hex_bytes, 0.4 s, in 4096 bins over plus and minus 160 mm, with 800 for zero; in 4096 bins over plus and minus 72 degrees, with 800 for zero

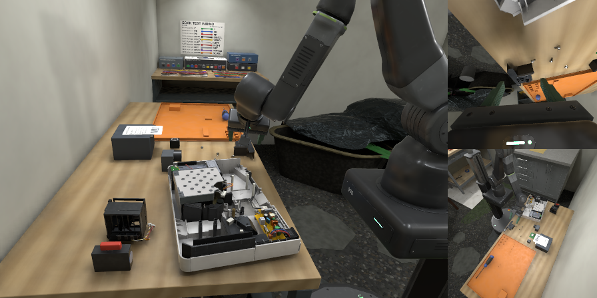R 80 307 768, 1 77 63, -100 -5 8, 76. Camera 379, 2 41 91, 100 -5 0

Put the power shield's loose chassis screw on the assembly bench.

9068246188B389596C949
